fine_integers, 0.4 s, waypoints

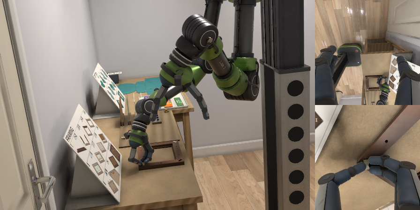R 491 48 819, -3 1 -100, -70 -71 1, 4, tips 0 -11 129, 12 10 131, -12 10 131. L 358 496 1157, 2 2 -100, 99 -14 2, 126, tips 0 75 145, 12 -74 147, -12 -74 147. Base. Camera 446 1558 1502, -3 -96 -28, -99 6 -11
49087,4818,81895,29024,-11934,-495,416,0,-1126,12939,1151,1020,13090,-1152,980,13094,35835,49650,115718,-23712,-20596,-431,12610,0,7518,14543,1151,-7409,14653,-1151,-7409,14653,0,0,0

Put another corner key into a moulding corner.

49049,4639,81821,29022,-11932,-496,0,0,-876,12812,1151,815,12915,-1151,764,12899,35846,49664,115702,-23706,-20591,-440,12610,0,7519,14542,1151,-7410,14652,-1151,-7410,14652,1,-6,1
